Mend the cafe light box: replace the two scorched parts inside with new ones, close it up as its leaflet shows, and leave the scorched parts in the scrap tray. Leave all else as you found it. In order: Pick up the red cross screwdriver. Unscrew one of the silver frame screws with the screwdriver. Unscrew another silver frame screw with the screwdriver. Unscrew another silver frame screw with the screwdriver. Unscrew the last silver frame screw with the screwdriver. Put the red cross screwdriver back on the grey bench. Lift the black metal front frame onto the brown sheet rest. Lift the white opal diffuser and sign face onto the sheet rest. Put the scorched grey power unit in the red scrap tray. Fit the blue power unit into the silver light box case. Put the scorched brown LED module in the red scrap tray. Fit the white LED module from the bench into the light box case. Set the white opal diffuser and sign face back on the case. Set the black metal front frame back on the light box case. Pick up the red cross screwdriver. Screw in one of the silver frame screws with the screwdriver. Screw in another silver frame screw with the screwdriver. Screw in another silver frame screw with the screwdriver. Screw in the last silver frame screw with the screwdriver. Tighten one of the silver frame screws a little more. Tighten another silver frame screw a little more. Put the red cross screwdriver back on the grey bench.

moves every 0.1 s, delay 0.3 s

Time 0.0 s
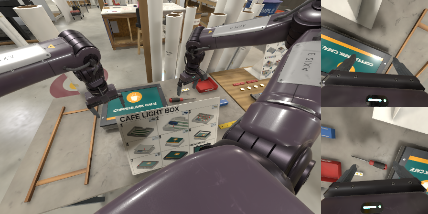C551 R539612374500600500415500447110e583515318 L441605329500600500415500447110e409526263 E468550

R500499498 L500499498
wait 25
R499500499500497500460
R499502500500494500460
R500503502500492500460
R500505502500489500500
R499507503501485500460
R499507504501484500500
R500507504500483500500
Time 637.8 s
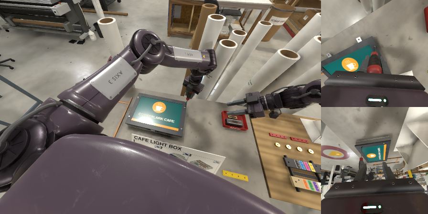C558 R585617323432571522469499405047e626555232 L546640362499600500556501417029e487542323 E523557

L498503499499535499500
L498503498500528500500e502506499
L498503498500520500500
L498503498500513500500
hold
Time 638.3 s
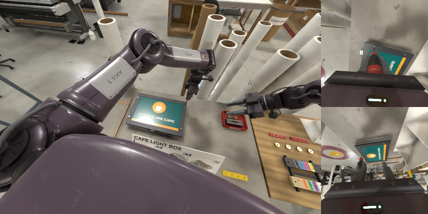C558 R585617323433571522469499405047e626555232 L546641362499600500476500403029e487543323 E523557

L498503498500502499500
hold
L498503499
hold
L498501498
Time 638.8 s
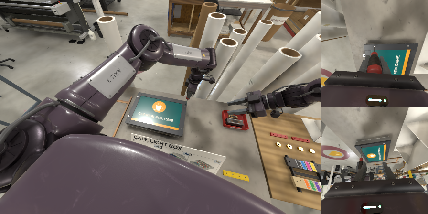C558 R585616323432570522469499405047e626555232 L546640362499600500465500406029e486542324 E523557

L498498498
L498495498
L499493498500499500500
L498494498500495500500
L498497498500490500500
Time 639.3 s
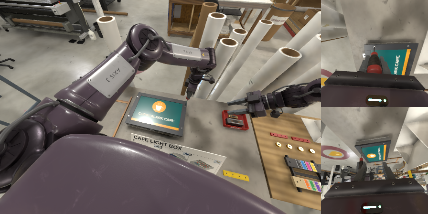C558 R585616322432570522469499405047e625555231 L546640362500600500464500407029e485541323 E523557

L498499498500483500500
L498500498500477500500
L498499499500469499500
L497499500500461500500
L497500499500455500500
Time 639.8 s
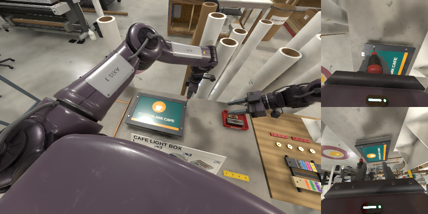C558 R585616322432570522469499405047e625554231 L546638361499600500484500401029e485543324 E523557

L498499499500451500500
L498499499500449500500
L498499498500449500500e505507497
Re499500505 L498500498500449500500e505502497
L498498499501449500500e506501497
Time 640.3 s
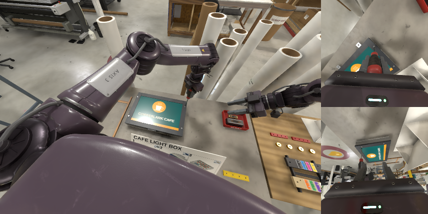C558 R584616322432570522469499405047e625554231 L546638362500600500561500421029e485548324 E523557

L498498500501448500500e507502496
L497500499500449500500e507504496
L497499499500449499500e506504497
Re498500506 L497499499500448500500e505504497
L496500499500448500500e506503497
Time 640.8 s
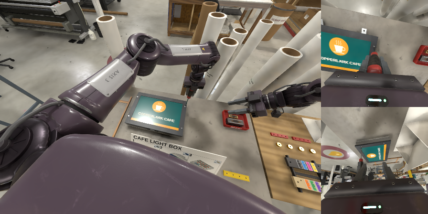C558 R584615322432570522469499405047e625553231 L546637362500600500599500516029e485547324 E523557

L497500498500449500500e505503497
L497497499500449500500e505500497
Re499500505 L497499498500449500500e505503497
L497499498500448500500e505503498
L496500498500448500500e505502498
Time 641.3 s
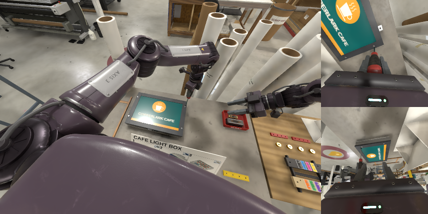C558 R585615322432571522469499405047e625555231 L546638362500600500550500586029e485547324 E523557

L496500498500449500500e504502498
Re498497506 L497498499500449499500
L497499498500453499500
L497499498500458500500e506504497
L497501497500465500500e507502496
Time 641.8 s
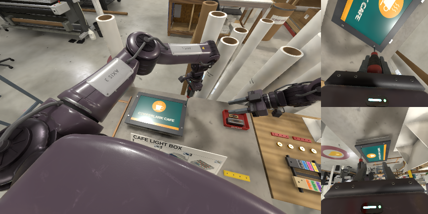C558 R584614322432570522469499405047e625553231 L546637362500600500456500590029e484546324 E523557

Re499501505 L499498498500473500500
L497499498500481500500e505503497
L497500497500487500500
hold
hold
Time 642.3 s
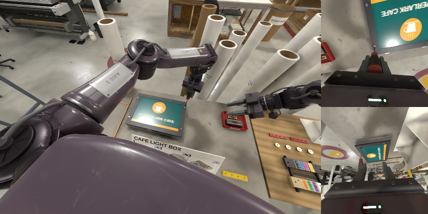C558 R584617322432571521469499405047e625555231 L546640362499600500409500540029e484550324 E523557

hold
L498499499
L498500499
L498501499
L498502499
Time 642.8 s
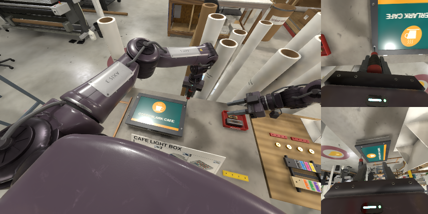C558 R584617322432570522469499405047e625555231 L546640362500600500407500536029e484550324 E523557

L497502498
L497502498
L497503498
hold
L497503498500504500500
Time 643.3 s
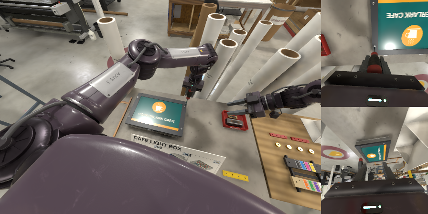C558 R584617322432570522469499405047e625555231 L546641362500600500407500536029e485551324 E523557

L497504498500510500500
L497504498500517500500
L497504499500525500500
L497504499500534500500
L497503499500541500500
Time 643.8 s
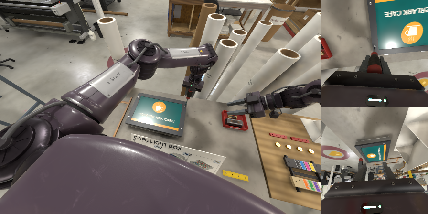C558 R585617323432570522469499405047e625555232 L546641363500600501413500549029e485550325 E523557

L498503499501547501500
L498503499501552501500e509491494
L498504500501554500500
L498504500501554500500e505498497
Re499497504 L498504500502554500500e505503498
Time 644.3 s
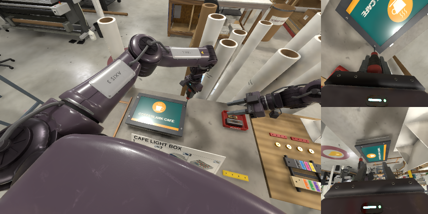C558 R585617323432570522469499405047e625555232 L546640363500600499484501599029e486545324 E523557

L498504500502554500500e504505499
L498503500501555500500e503504499
Re499501504 L498503499501555500500e503504498
L498503498501554500500e503504499
L498503498501554500500e503504499
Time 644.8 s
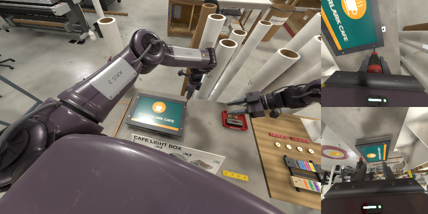C558 R585617323432570522469499405047e625555232 L547640363500600499569500573029e487543323 E523557

L498503498501554500500
L497503499500554500500e503503499
L497503499500554500500e503507499
L497502499500554500500e503505499
L497503498500554500500e503504499
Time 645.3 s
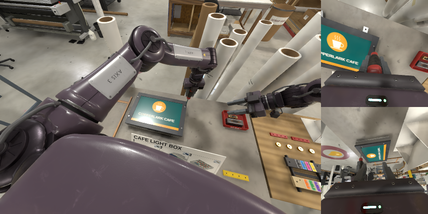C558 R585616323432570522469499405047e625555232 L547640363500600500598500479029e487543323 E523557

L497503498500554500500e503503499
L498502498500554499500e503502499
Re499498504 L498501498500554499500e502503500
L498501498500554499500e502505499
Re499503504 L498501499500553499500e502505499
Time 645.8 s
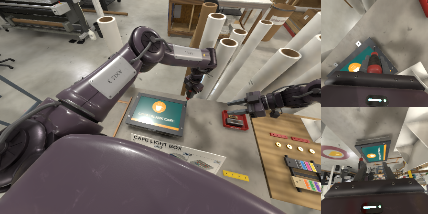C558 R585618323432570522469499405047e625556232 L546643362499600500523500403029e487545323 E523557

L498501499500549500500e502503498
Re499503504 L498500499500544500500
L498500499500537499500e503500498
L498500499500529499500
L498500499500520499500
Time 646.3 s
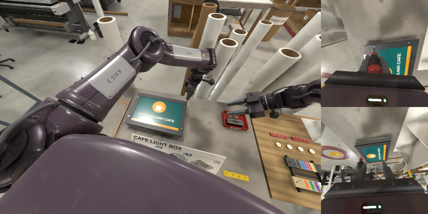C558 R585617322432570522469499405047e625555232 L546641362499600500442499419029e487542323 E523557

L498500499500513500500
L499500499501506500500
hold
hold
L498500500500500499500
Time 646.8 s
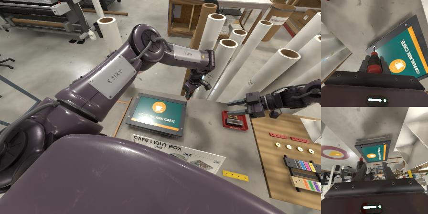C558 R585618322432570522469499405047e625556232 L546642362499600500418499443029e487542323 E523557

hold
hold
Re499505504 L498497499
L498495499
L499492499
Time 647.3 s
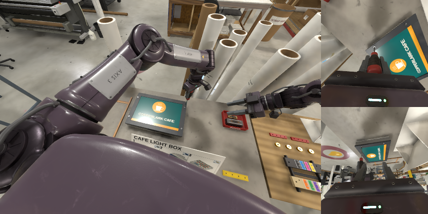C558 R585618323432570522469499405047e625556232 L546642362499600499417499444029e487542323 E523557

L498490499501499500500
L497494498500495500500
L497497498500490500500
L497499499500483500500
L498499499500476500500
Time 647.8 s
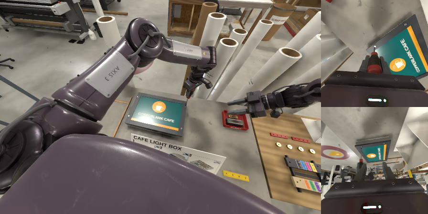C558 R584616322432570522469499405047e625556231 L546638362500600500419500441029e485539323 E523557

L498500499500468500500
L498499498500462499500
L498499498500456499500
L498499498500451500500
L498499498500449500500
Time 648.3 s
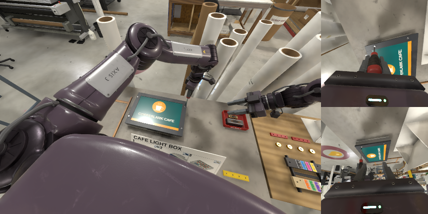C558 R584616322432570522469499405047e625556231 L546638362500600500466500406029e484542324 E523557

L499499499500448500500
L498499499500448500500e506508497
L498499498500450500500e505503497
Re499500505 L498498499500454500500
L498499499500458500500
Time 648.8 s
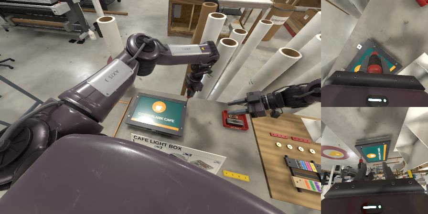C558 R585616322432570522469499405047e625556231 L546638362500600500551500414029e484547324 E523557

L498499499501465500500e506503497
Re499501505 L497501497500472500500e505501497
L498498499500480500500
L497499499500488500500
L497500498500494500500
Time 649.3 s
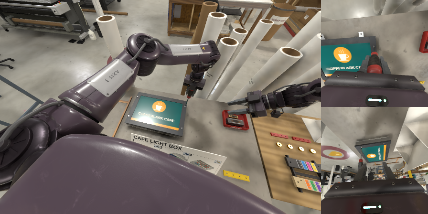C558 R584615322432570522469499405047e625556231 L547637362500600500597500474029e485547324 E523557

hold
L497499498
hold
hold
L497500498
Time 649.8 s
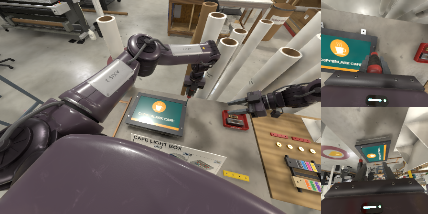C558 R584616322432570522469499405047e625555231 L547637362500600500598500482029e485548324 E523557

L496502497
L496504497
L497505498
L497505498
L497504498
L497504498
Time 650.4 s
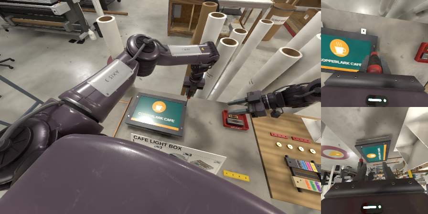C558 R584616322432570522469499405047e625555231 L546639362500600500598500482029e484548324 E523557

L498504498500501499500
L498505498500505500500
L498505498499510500500
L498505498499517500500
L498505498499524500500
